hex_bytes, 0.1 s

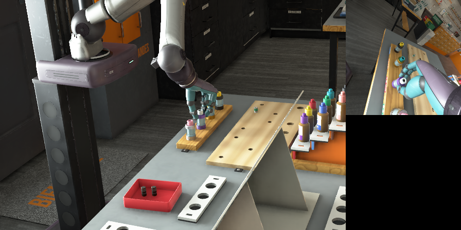R 30 668 1614, -2 100 1, 75 1 67, 21, tips 16 29 124, 25 65 125, 7 65 124, -10 43 56, -22 42 51. Base. Camera 733, -3 38 92, 100 8 0

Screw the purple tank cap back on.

7FD7FB8007F47FBA95F16800800800800800800800800800800800800800800800800800800
